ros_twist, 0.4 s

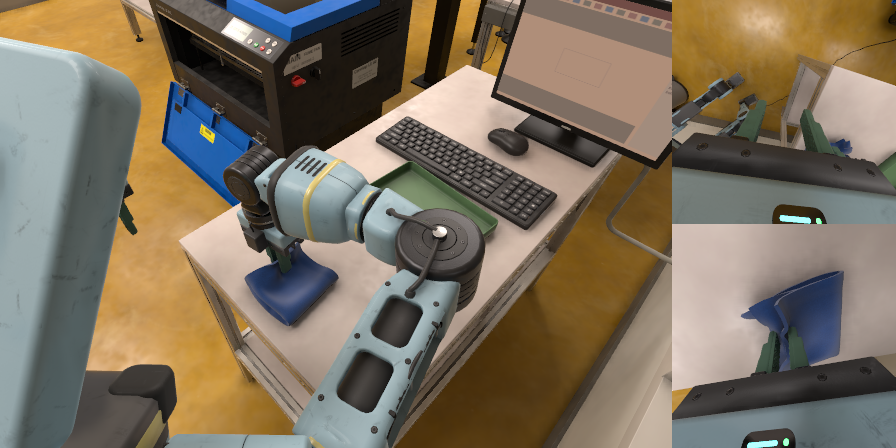R 535 -206 44, -7 -10 -99, -61 -78 12, 14. L 499 51 162, 0 1 -100, 74 -67 0, 49. Camera 90 -320 663, 66 1 -75, 1 -100 -1

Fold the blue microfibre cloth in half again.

right_twist: {linear: {x: 0.001, y: 0.000, z: 0.003}, angular: {x: 0.00, y: 0.00, z: 0.00}}
right_gripper: {position: 0.007}
left_twist: {linear: {x: 0.000, y: 0.000, z: 0.000}, angular: {x: 0.00, y: 0.00, z: 0.00}}
left_gripper: {position: 0.049}
